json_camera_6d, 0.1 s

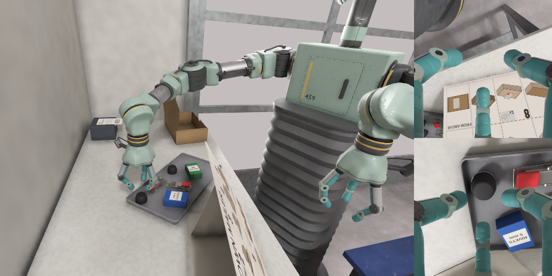R -211 146 729, -8 89 44, 87 -15 47, 41, tips 0 -28 146, 27 16 146, -23 13 145. L 317 154 530, -8 89 45, 36 45 -82, 52, tips 0 34 147, 30 -17 147, -30 -17 147. Base. Camera 549, 8 -89 -44
{"right": {"position": [-0.211, 0.146, 0.729], "rotation": [-0.486, -0.424, 0.764, 0.870, -0.152, 0.469], "gripper": 0.041, "thumb": [0.000, -0.028, 0.146], "index": [0.027, 0.016, 0.146], "middle": [-0.023, 0.013, 0.145]}, "left": {"position": [0.317, 0.154, 0.530], "rotation": [0.930, -0.092, 0.356, 0.357, 0.447, -0.820], "gripper": 0.052, "thumb": [0.000, 0.034, 0.147], "index": [0.030, -0.017, 0.147], "middle": [-0.030, -0.017, 0.147]}, "base": [0.000, 0.000, 0.000]}

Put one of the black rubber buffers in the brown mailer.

{"right": {"position": [-0.213, 0.157, 0.737], "rotation": [-0.046, -0.449, 0.892, 0.996, 0.053, 0.078], "gripper": 0.046, "thumb": [0.000, -0.031, 0.147], "index": [0.027, 0.016, 0.147], "middle": [-0.027, 0.016, 0.147]}, "left": {"position": [0.317, 0.154, 0.530], "rotation": [0.930, -0.092, 0.356, 0.357, 0.447, -0.820], "gripper": 0.053, "thumb": [0.000, 0.034, 0.147], "index": [0.030, -0.017, 0.147], "middle": [-0.030, -0.017, 0.147]}, "base": [0.000, 0.000, 0.000]}
